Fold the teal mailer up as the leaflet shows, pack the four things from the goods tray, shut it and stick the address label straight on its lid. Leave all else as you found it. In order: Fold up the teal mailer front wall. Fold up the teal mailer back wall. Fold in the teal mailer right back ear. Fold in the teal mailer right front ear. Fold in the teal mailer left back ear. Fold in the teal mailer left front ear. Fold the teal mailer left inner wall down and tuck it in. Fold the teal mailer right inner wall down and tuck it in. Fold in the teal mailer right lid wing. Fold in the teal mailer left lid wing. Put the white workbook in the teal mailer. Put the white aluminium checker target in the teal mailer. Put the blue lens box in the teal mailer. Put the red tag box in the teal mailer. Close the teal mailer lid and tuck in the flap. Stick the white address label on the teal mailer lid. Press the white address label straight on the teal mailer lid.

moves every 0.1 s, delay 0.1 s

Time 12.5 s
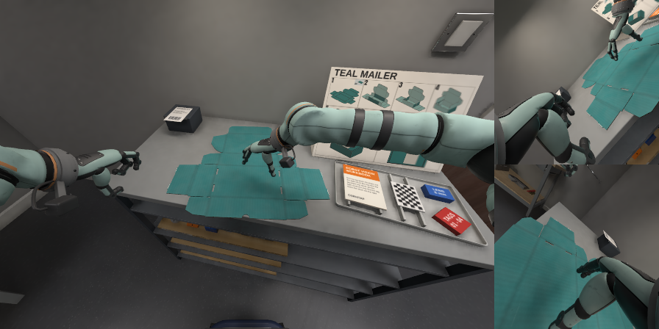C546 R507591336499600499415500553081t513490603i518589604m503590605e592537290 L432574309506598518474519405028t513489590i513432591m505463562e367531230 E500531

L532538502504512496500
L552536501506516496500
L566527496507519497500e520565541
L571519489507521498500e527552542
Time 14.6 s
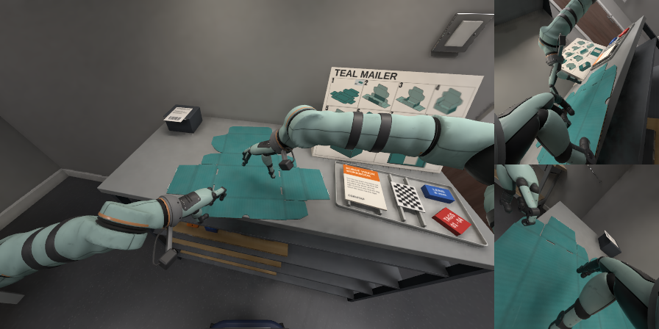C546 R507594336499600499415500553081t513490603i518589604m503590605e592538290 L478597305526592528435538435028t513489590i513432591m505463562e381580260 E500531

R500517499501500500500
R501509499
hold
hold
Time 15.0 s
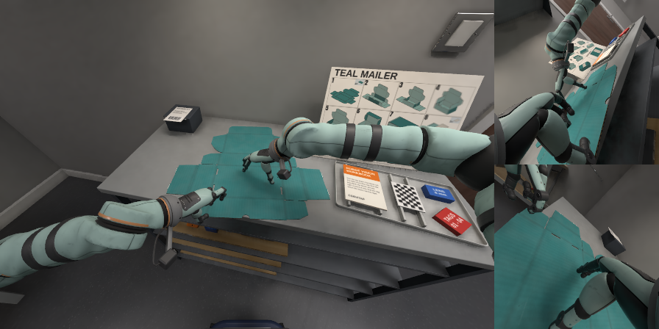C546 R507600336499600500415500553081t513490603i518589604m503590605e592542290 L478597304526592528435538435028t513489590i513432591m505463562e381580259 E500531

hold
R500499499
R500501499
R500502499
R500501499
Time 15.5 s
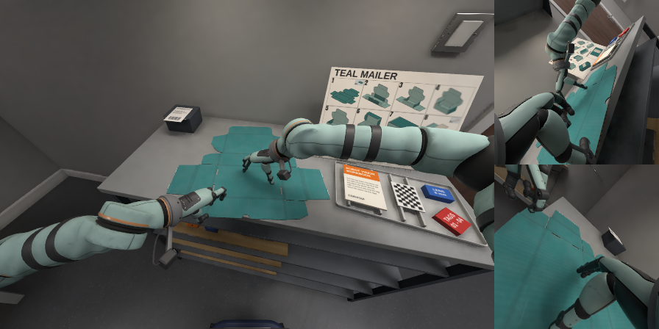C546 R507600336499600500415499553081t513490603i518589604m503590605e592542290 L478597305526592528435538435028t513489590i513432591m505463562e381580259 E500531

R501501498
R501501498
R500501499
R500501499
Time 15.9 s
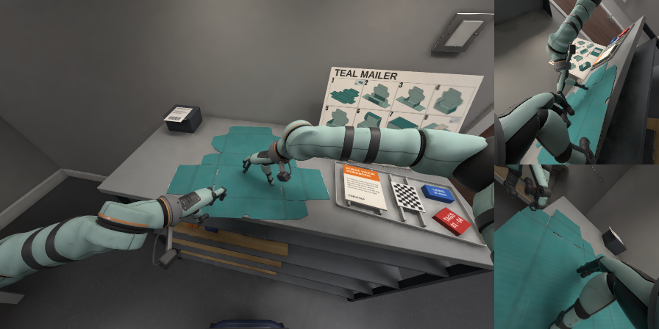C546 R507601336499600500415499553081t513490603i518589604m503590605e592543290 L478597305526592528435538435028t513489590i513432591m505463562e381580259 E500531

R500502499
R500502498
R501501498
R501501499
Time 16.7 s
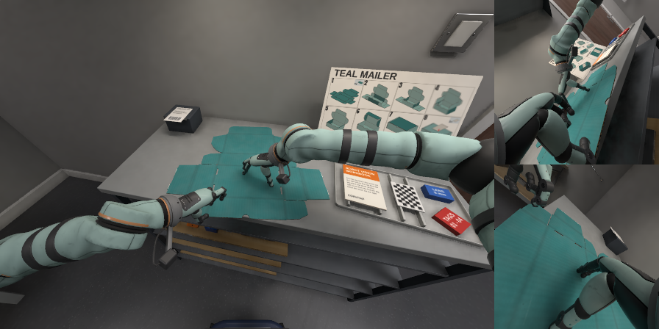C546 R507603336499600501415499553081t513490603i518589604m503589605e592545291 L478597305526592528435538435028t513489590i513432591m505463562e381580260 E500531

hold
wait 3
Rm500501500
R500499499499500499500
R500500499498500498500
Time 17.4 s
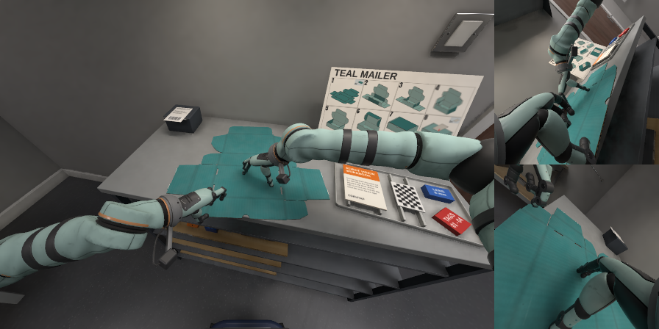C546 R507603336499600500415499553081t513490603i518589604m503589605e592544290 L478597305526592528435538435028t513489590i513432591m505463562e381580260 E500531

R500501499
R500502499499500499500
Rm501501501
hold
hold
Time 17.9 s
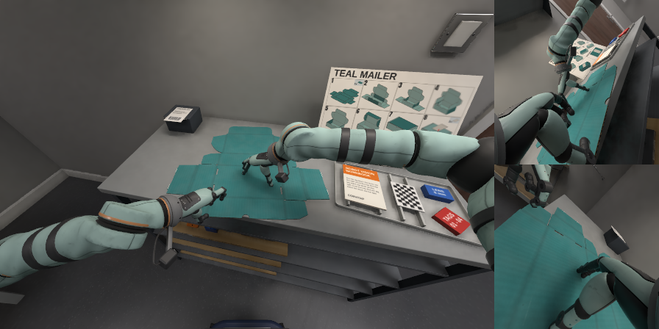C545 R507603336500600499415501553081t513490603i518589604m503589605e591544291 L478597305526592528435538435028t513489590i513432591m505463562e381580260 E500531

R501503499
hold
hold
L500502500
L500506500501500499500
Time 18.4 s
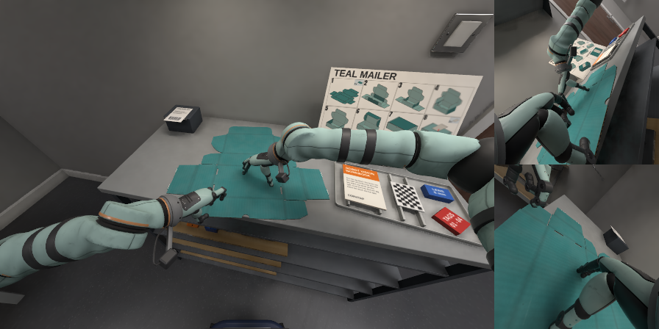C545 R507603336500600499415500553081t513490603i518589604m503590605e591544291 L478597305526592528435538435028t513489590i513432591m505463562e381580260 E500531

L500510499
R500502499 L499512499501500499500
L500513499502500498500
Rm501502500 L501513500502500498500
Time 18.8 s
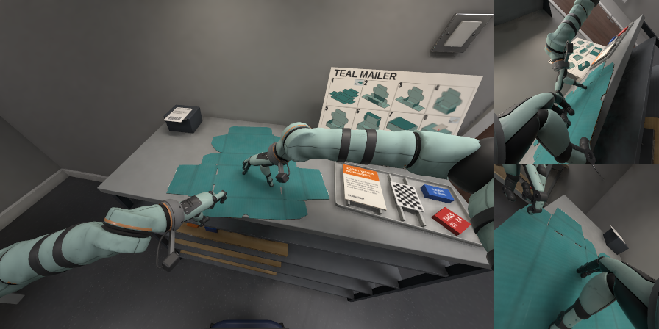C545 R507603336500600499415500553081t513490603i518589604m503590605e591544291 L477601305527592529435540435028t513489590i513432591m505463562e381584257 E500531

L502512502502500498500
L504510503502500498500
L506505506
L507501509501500500500
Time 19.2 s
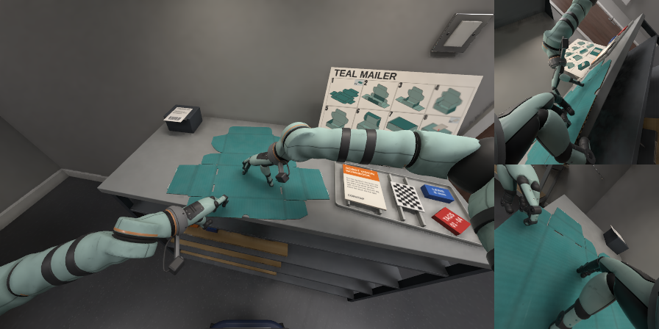C545 R507603336500600499415500553081t513490603i518589604m504590605e591544291 L479607306531590531437544436028t513489590i513432591m505463562e382590253 E500531

L506499508
L504499505
L502498502
hold
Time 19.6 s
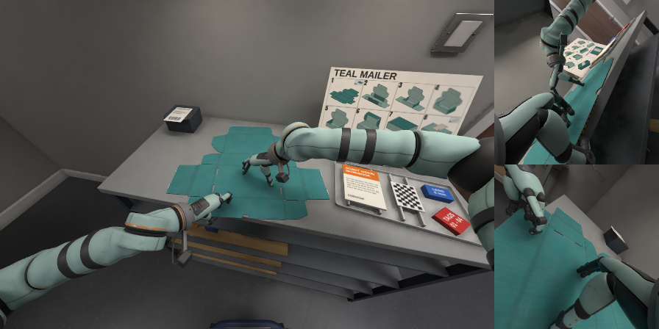C546 R507603336500600499415500553081t513490603i518589604m504590605e591544291 L481608309530590532436544437028t513489590i513432591m505463562e385591256 E500531

hold
hold
L500496500
Rm500502500 L500494500
L500492499
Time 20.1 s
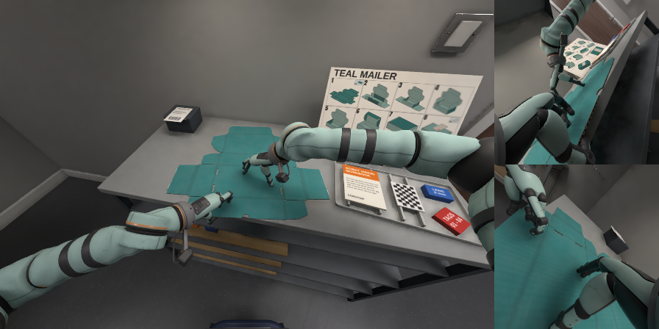C546 R507603336500600499415500553081t513490603i518589604m504590605e591544291 L481607310531590532437544437028t513489590i513432591m505463562e385591256 E500531

L500489499
L500488500
L500488501
L500488502
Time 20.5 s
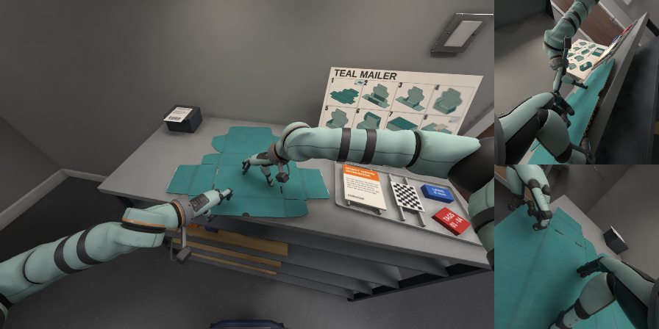C545 R507603336500600499415500553081t513490603i518589604m503590605e591544291 L481603310531590532437544437029t513489591i513432591m505463562e385589258 E500531

L500488503
R500503499 L500489503t499499500
R500503499m501501501 L500489504
L500490505
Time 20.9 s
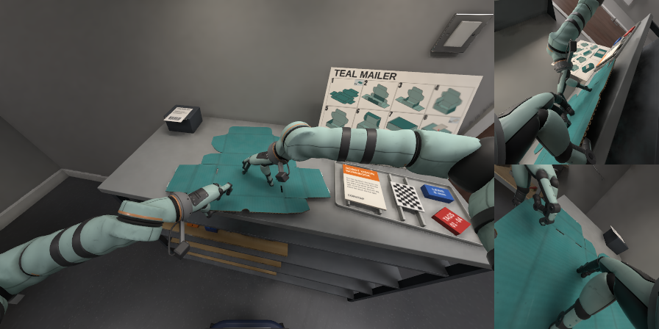C545 R507603336500600499415501553081t512489603i518589604m503590605e591544291 L481599311531590532437545437029t514490591i513432591m505463562e385586260 E500531

R501503499 L500492505500500500500
R501503499 L500493504t498498499
L501494504
R501503498t501500500 Lt498497498
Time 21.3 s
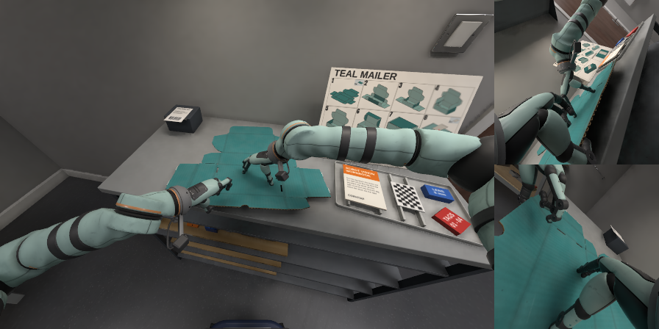C545 R507602336501600499415501553081t512489603i518589604m503591605e591544291 L481596313531589532437545437030t514490591i513432591m505463562e385584262 E500531

R501503498
R501502498t501500500m502499500 L501497500t498497498
hold
Rm502498500
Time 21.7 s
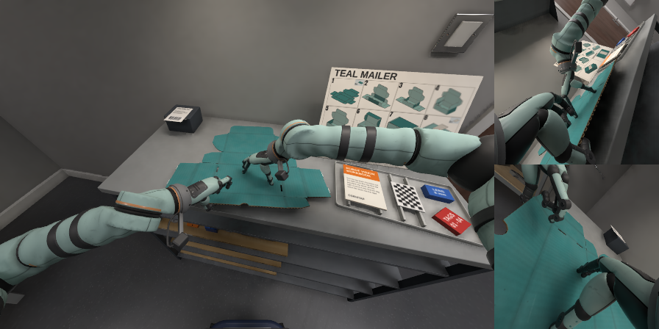C546 R507602336501600499415502553081t512489603i518589604m503591605e591543291 L481595313531589532437545437029t513489591i513432591m505463562e385584263 E500531

Rt502500500
Rm502497501
R502502498
Rm502496501
hold
Rm502495501
R501504498
R501505498499500500500t503500500
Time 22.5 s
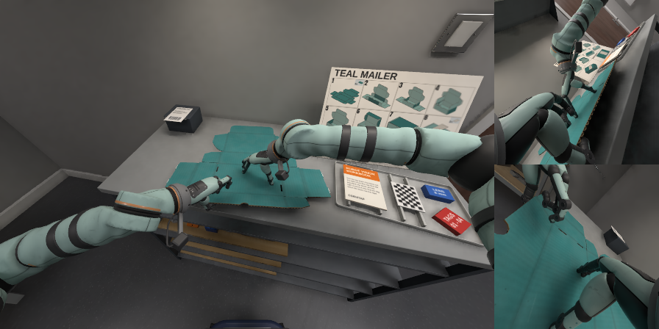C546 R507602336501600499415502553081t512490603i518589604m504591605e591543291 L481595313531589532437545437028t513489590i513432591m505463562e385583262 E500531

R502506498m501495501
R502506498t503501500 Lt499499499
Rt503502500
R502506498
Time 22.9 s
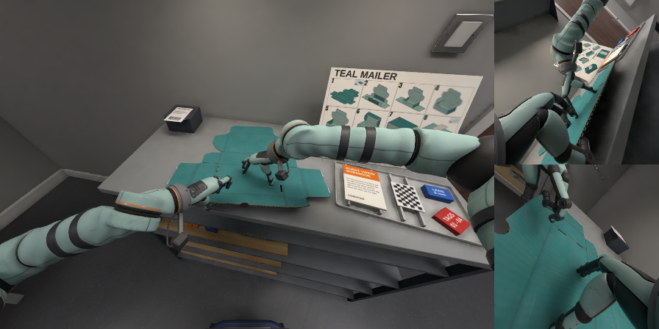C545 R507602336501600498415502553081t512489603i518589604m504591605e591544291 L481595313531589532437545437028t512489590i513432591m505463562e385584263 E500531

R501507498t503503501m500494501
Rt504504501 Lt500499499
Rt504505501
Rt504506502m500493502
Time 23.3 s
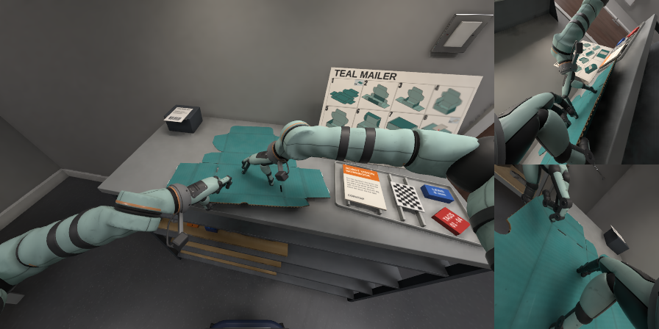C545 R507603336501600499415501553081t512489602i518589604m504591604e591544291 L481595313531589532437545437028t512489590i513432591m505463562e385584263 E500531

Rt503506502
R502507498t503506501
hold
Rt503505501 Lt500500499
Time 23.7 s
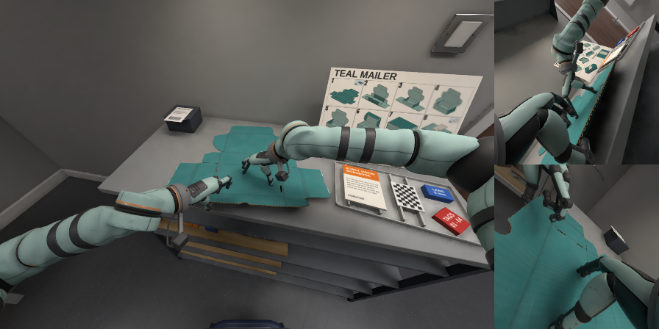C545 R507603336500600499415501553081t513490603i518589604m504591604e591544291 L481595313531589532437545437028t513489590i513432591m505463562e385584263 E500531

Rm499492502
Rt502503500m499491502
hold
Rm499491503
Lt500499499
Rm500490503
Rm500490502
hold
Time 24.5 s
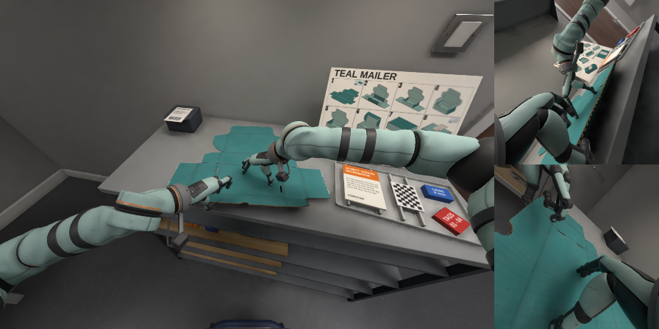C545 R507603336500600499415500553081t514492603i518589604m503591605e591544291 L481595313531589533437545437029t513489591i513432591m505463562e385584263 E500531

L501496502
Rt501502500 L501494504
Rm500490502 L501493507
L501492509
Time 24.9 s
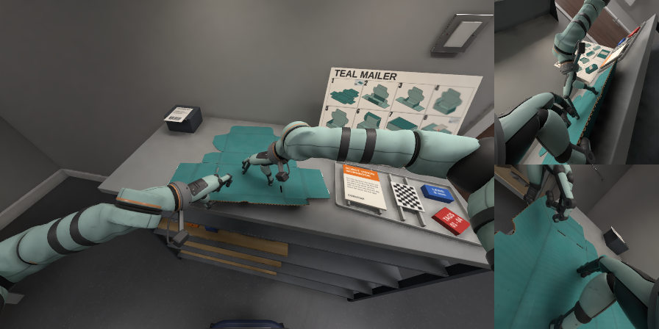C545 R507603336500600499415500553081t514492602i518589604m503591605e591544291 L481594315531589532437545437029t513489591i513432591m505463562e385583263 E500531

Rt500502501 L501492510
R502507499m500489502 L502493510
L502494511
Rt500502500 L502495512
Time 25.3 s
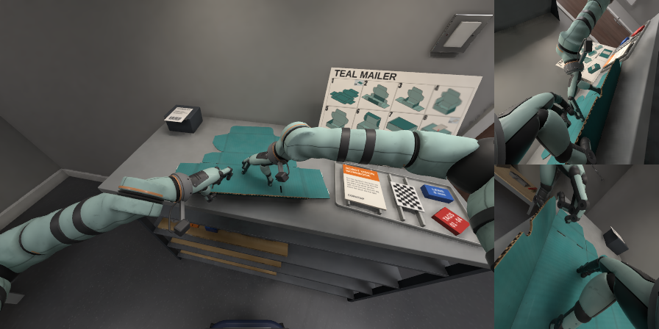C545 R507603336499600499415500553081t514492603i518589604m503590605e591544291 L482592319531589532437545437029t514489591i513432591m505463562e386581266 E500531

L501496512t498498499
R502507499t499500500 L501498512
Rt499497501 L501498512
R503507499t499496501 L501499512t497498499
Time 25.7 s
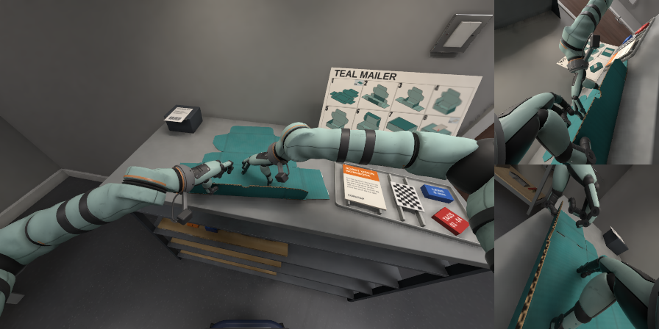C545 R507603336499600500415499553081t514493603i518589604m503590605e591545291 L482591324531589532437545437029t514489591i513432591m505463562e387579269 E500531

L501500512
Rt500499500 L501500510
R502507498 L501501508
Rm501490502 L501501506
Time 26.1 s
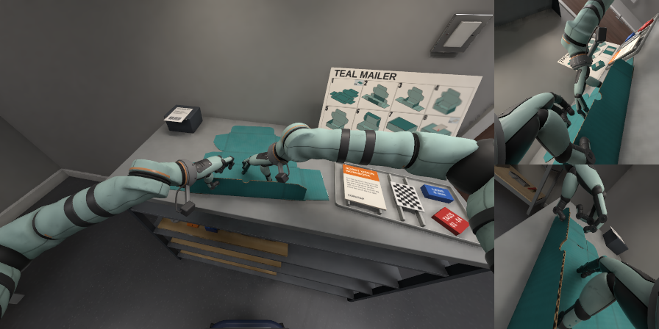C545 R507603336499600500415499553081t513490603i518589604m503590605e591545291 L482591328531589532437545437028t513489590i513432591m505463562e388579270 E500531

L500501504
Rm502490502
Lt497499499
R502508498 Lt497500499
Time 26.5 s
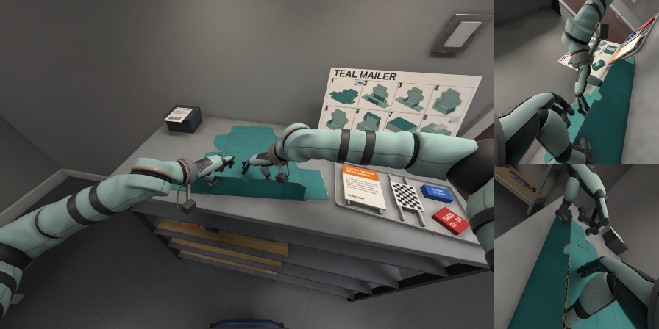C545 R507603336499600500415499553081t513490603i518589604m503590605e591545291 L482592329531589532437545437028t513488590i513432591m505463562e389579271 E500531

hold
Rm502490502
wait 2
L499499499t498500499
Rm503489503 L498498497
L497498494
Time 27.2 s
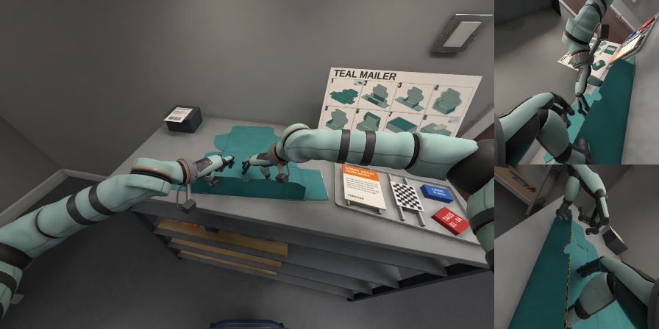C545 R507604336499600500415499553081t513490603i518589604m503590605e591545291 L482591329531589532437545437028t512488590i513432591m505463562e388579271 E500531

L496498492t499501500
L497499490
L498500490
L499501490
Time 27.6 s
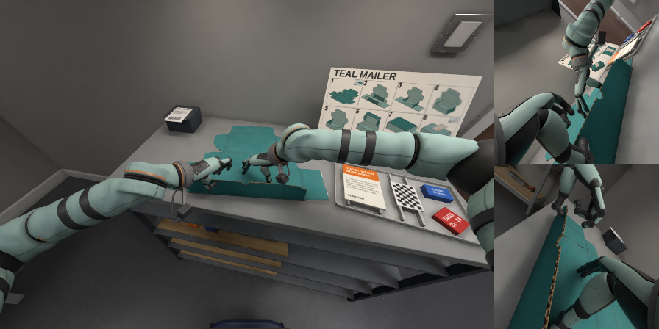C545 R507604336499600500415499553081t513490603i518589604m503590605e591545291 L481591325531589532437545437028t512489590i513432591m505463562e387579269 E500531

L499502491
L499501492t500500499
L500501495t501500500
L500501497
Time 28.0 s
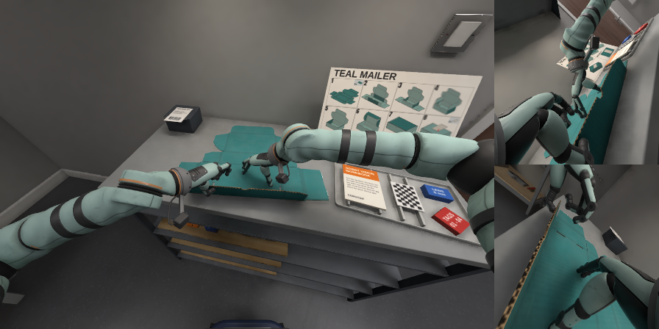C545 R507603336499600500415499553081t513490603i518589604m503590605e591545291 L480591321531589533437545437028t512489590i513432591m505463562e385579267 E500531

L500500499
hold
Rm502489503
hold
hold
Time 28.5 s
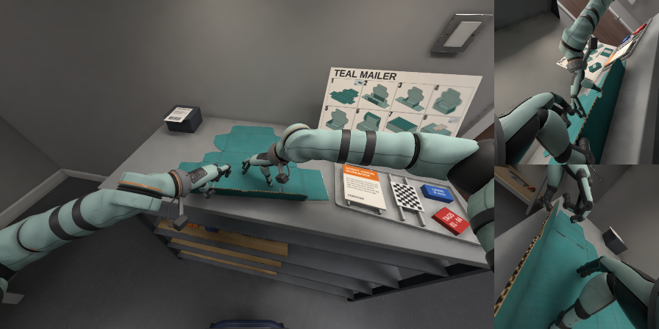C545 R507603336499600500415499553081t513490603i518589604m504590605e591545291 L480592320531590532437545437029t513489590i513432591m505463562e385580266 E500531

hold
Rm503488502
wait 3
R502507498497498497500m502489502 L501499500
R503506499497494497500
R504506501497490497500
R505506502497488497500 L500499500t501500500
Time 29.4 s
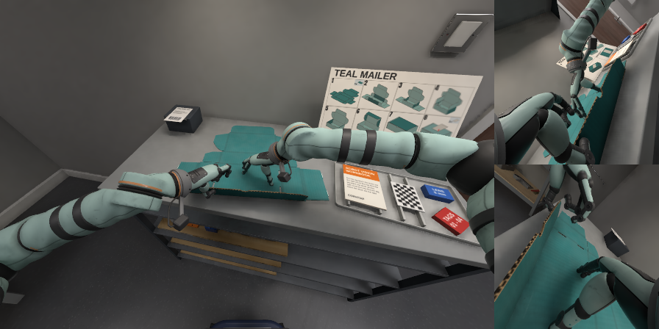C545 R507603337499600500413499549081t513490603i518589604m504589605e591545291 L481592320531590532437545437029t513489590i513432591m505463562e385580266 E500531

R505506502497487497500
R505506503497486497500
R505506503497485497500m502490502
R504506503498485497500
